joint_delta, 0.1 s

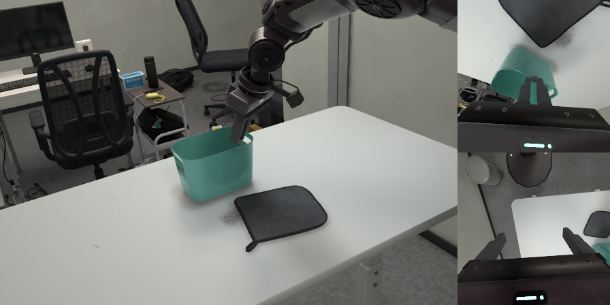R joints 147 9 -102 95 -84 55 173, 375 20 352, 0 0 -100, 0 100 0, 110. L joints -46 135 28 81 -53 13 150, 622 455 158, 35 19 -92, -48 88 -1, 11. Torso joints 784. Camera -121 830 536, 81 -38 -45, -47 -88 -9

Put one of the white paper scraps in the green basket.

L428549515393559522458499
